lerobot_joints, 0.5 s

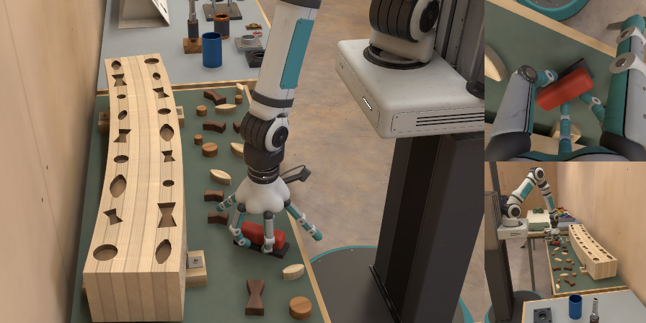R joints -36 38 122 -1 19 -21, 402 246 32, 0 0 -100, 54 84 0, 52, tips 0 -34 147, 108 -35 134, 20 28 147, -20 27 147, -109 -36 133. Torso joints 695. Base. Camera 580 1144 826, -13 -82 -56, -99 15 0
{"j1.pos": -35.8, "j2.pos": 38.5, "j3.pos": 122.4, "j4.pos": -0.6, "j5.pos": 18.9, "j6.pos": -20.9, "grip.pos": 33, "thumb_x.pos": 0.0, "thumb_y.pos": -33.7, "thumb_z.pos": 146.6, "index_x.pos": 107.8, "index_y.pos": -34.8, "index_z.pos": 133.9, "middle_x.pos": 20.3, "middle_y.pos": 27.5, "middle_z.pos": 147.0, "ring_x.pos": -20.1, "ring_y.pos": 27.3, "ring_z.pos": 146.8, "little_x.pos": -109.0, "little_y.pos": -35.6, "little_z.pos": 132.7, "t1.pos": 695.0, "forward.pos": 0.0, "left.pos": 0.0, "turn_left.pos": 0.0}

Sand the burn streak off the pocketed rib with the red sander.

{"j1.pos": -35.8, "j2.pos": 34.4, "j3.pos": 123.6, "j4.pos": -0.5, "j5.pos": 21.8, "j6.pos": -21.0, "grip.pos": 33, "thumb_x.pos": 0.0, "thumb_y.pos": -33.7, "thumb_z.pos": 146.7, "index_x.pos": 111.6, "index_y.pos": -36.4, "index_z.pos": 130.0, "middle_x.pos": 20.8, "middle_y.pos": 28.2, "middle_z.pos": 146.6, "ring_x.pos": -20.2, "ring_y.pos": 27.5, "ring_z.pos": 146.6, "little_x.pos": -112.8, "little_y.pos": -37.1, "little_z.pos": 129.1, "t1.pos": 695.0, "forward.pos": 0.0, "left.pos": 0.0, "turn_left.pos": 0.0}
